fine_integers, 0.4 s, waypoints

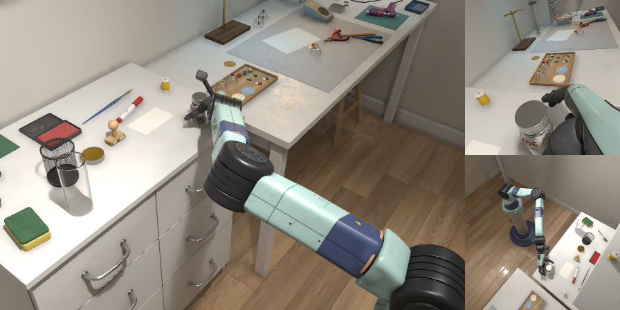R 782 307 851, 53 53 -67, 71 -70 0, 96, tips 15 -12 123, 23 104 125, 6 106 125, -10 40 66, -21 39 60. Camera -394 440 1662, 75 -15 -64, -16 -99 5
78189,30679,85134,-24136,-10093,-10804,9600,1531,-1207,12268,2345,10448,12473,588,10612,12529,-966,4044,6587,-2146,3936,5970

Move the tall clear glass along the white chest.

74188,27180,89952,-24145,-10083,-10785,9558,1534,-1293,12243,2350,10621,12447,581,10634,12526,-967,4044,6592,-2128,3939,5981
